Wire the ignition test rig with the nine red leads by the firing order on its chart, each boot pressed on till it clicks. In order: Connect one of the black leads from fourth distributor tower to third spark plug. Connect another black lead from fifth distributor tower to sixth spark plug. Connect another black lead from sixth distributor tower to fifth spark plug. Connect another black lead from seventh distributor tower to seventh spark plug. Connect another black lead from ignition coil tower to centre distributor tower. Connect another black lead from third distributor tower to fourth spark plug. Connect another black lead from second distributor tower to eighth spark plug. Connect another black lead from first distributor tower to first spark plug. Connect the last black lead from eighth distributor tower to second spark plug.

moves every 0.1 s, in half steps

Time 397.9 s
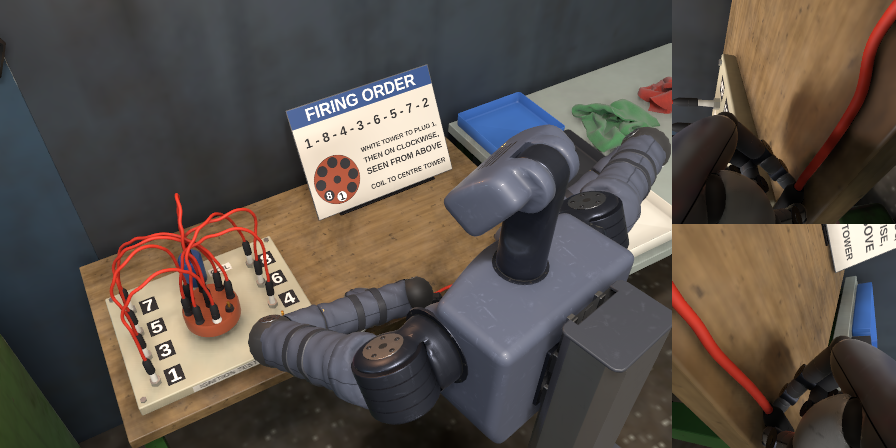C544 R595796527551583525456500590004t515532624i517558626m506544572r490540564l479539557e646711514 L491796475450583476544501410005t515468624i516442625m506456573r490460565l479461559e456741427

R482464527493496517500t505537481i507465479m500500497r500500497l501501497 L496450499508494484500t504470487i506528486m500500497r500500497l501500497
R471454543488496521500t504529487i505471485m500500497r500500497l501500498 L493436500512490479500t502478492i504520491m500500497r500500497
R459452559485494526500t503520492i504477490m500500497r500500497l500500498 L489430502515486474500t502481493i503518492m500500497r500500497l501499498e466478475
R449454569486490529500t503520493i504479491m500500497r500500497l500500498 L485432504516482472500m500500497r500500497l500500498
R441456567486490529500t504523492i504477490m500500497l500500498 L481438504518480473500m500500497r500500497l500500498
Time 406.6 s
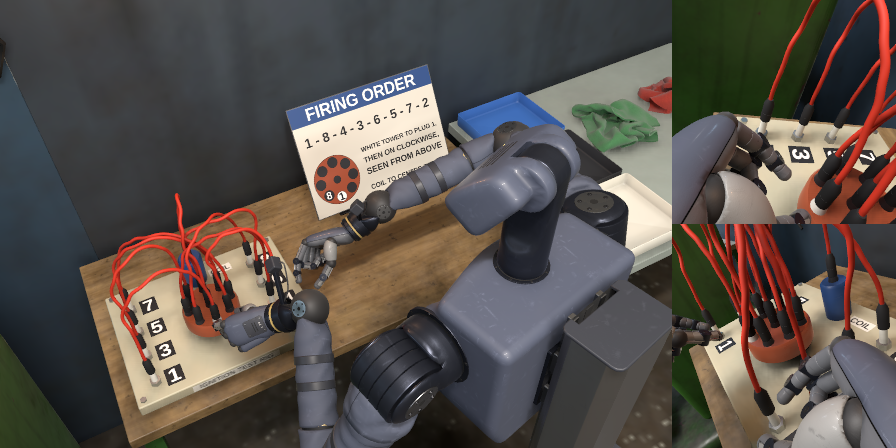C544 R471763483468560427408500540016t516525624i515569625m507543571r490541560l478540554e582711529 L428761456458563566584500554016t516475624i515431626m507457569r490460561l479461556e478774371

R550488485501504498500m500500502l501500503e539470509 L480500443498534499500m499499504r500500502e475464382
R547492483501504498500m500501502r500501503l500500502e553522504 L485502454498530499500m500500502r500500502l500500502
R546492485501504498500r500500502l500500502 L487502458497530501500m500499502r500500502
R546494485503504499500 L486504452499534502500r500500502l500500502
R544496481503504499500r500499501 L482506447500536500500r500500502
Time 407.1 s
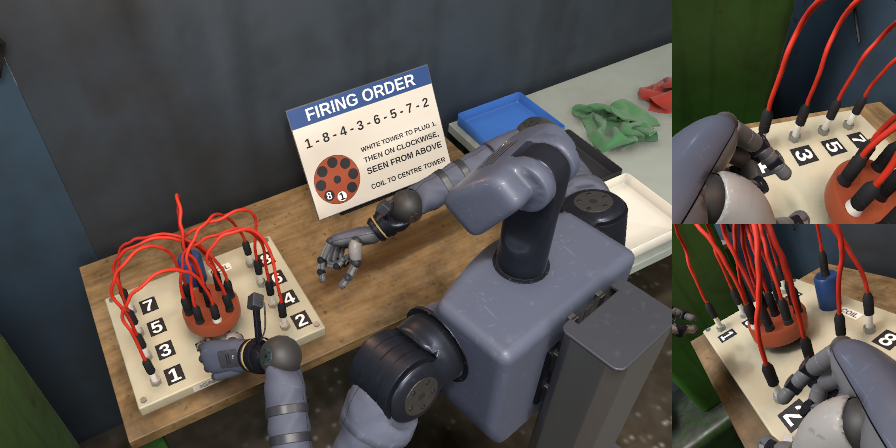C544 R484760479465562430410500544017t515524624i515569625m507544574r490541565l478540559e595714530 L424762443481564574597501525017t515475624i516431626m507456574r490460564l478461559e473761339

R540496479504504498500r500499501 L484504448500534500500
R535496483504504498500 L487502455500532500500r500500501
R530498487 L491502463500526500500
R527496489500502500500 L494502470500520500500
R520496492500502500500 L495502475500514500500
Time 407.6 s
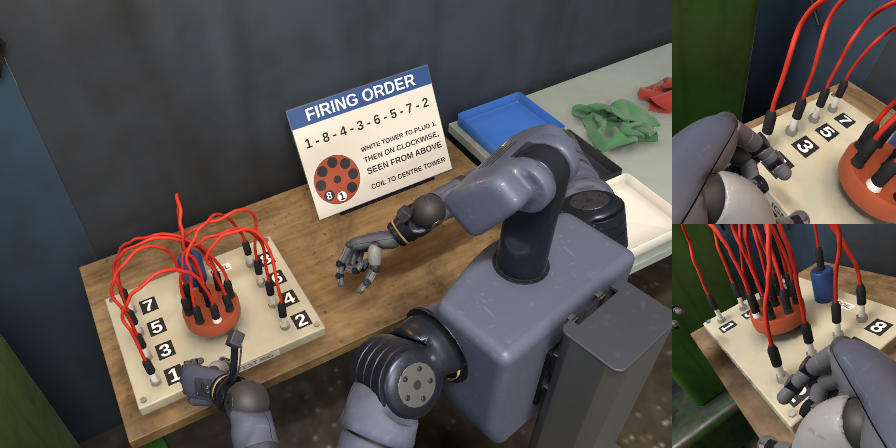C544 R493759475463564432412499547017t515524624i515569625m507544574r490540566l478540559e605719528 L422763432502564577600500498017t515475624i516431626m507456574r490460566l478461559e473741318

R513498494501502498500 L499500483500510500500e501466477
L500500493e499482487
R503500499 Le499498497
hold
L500500500
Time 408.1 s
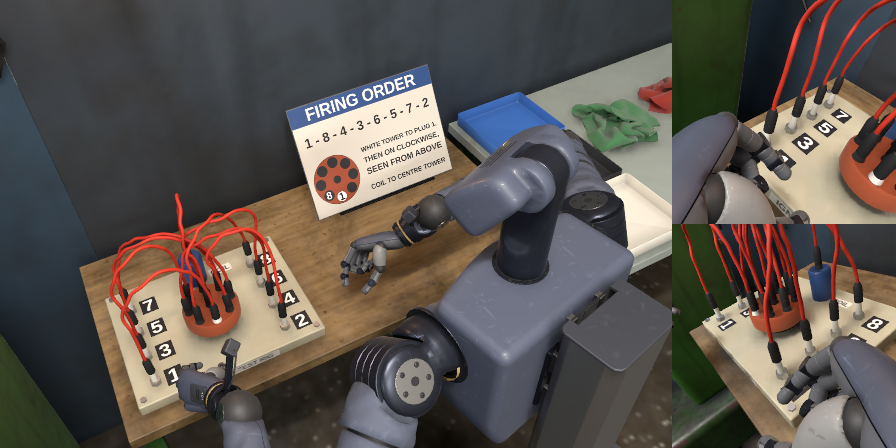C544 R495759474463565433412500548017t515524624i515569625m507544574r490540566l478540559e607720528 L422763430505564576600500493017t515475624i516431626m506456574r490460566l478461559e473737315

hold
hold
hold
hold
hold
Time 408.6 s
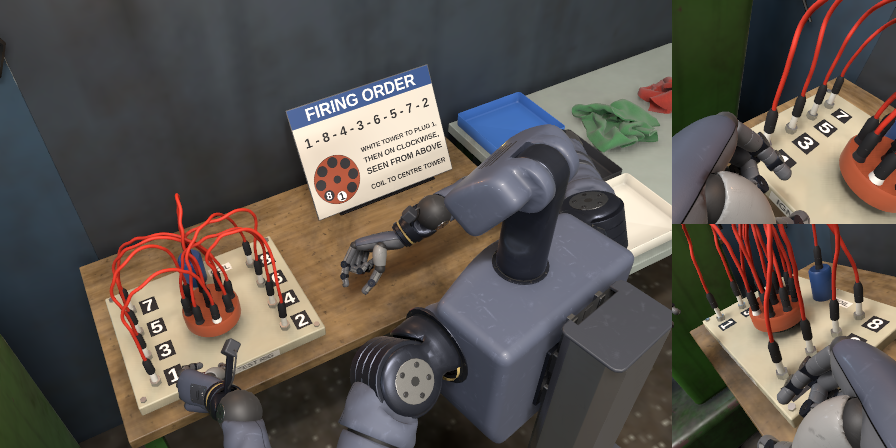C544 R495759474463565433412500548017t515524624i515569625m507544574r490540566l478540559e607720528 L422763430505564576600500493017t515475624i516431626m506456574r490460566l478461559e473737315

R500500500
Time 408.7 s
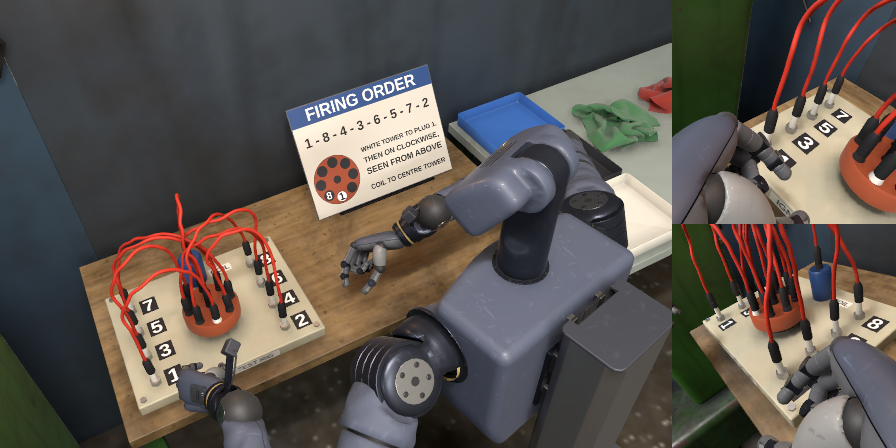C544 R495759474463565433412500548017t515524624i515569625m507544574r490540566l478540559e607720528 L422763430505564576600500493017t515475624i516431626m507456574r490460566l478461559e473737315

done
